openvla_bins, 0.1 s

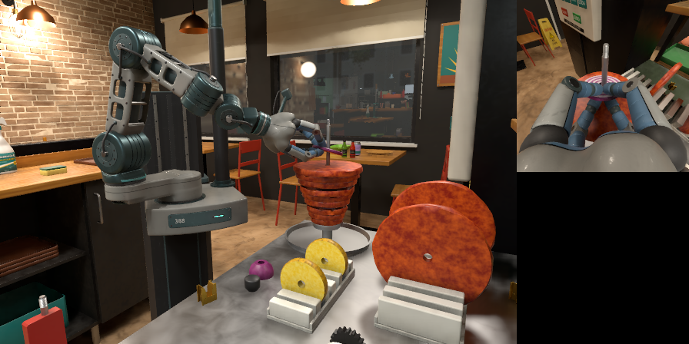R 159 -67 924, 89 31 34, -2 77 -64, 9, tips 0 -13 154, 13 0 156, 0 15 156, -14 0 156. Base. Camera 382, -3 -98 -19

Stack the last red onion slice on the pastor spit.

128 131 129 128 127 128 0 128 128 128 128 128 128 129 128 127 128 129 127 128 128 128
